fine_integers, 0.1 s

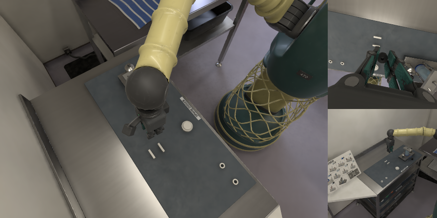R 860 -316 191, 1 0 -100, -35 -94 -1, 24. Camera 995 -165 755, -34 -26 -90, -64 76 2
86018,-31647,19111,-30859,5580,-81,2363

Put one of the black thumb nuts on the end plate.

83848,-35682,19860,-30957,5322,29,0
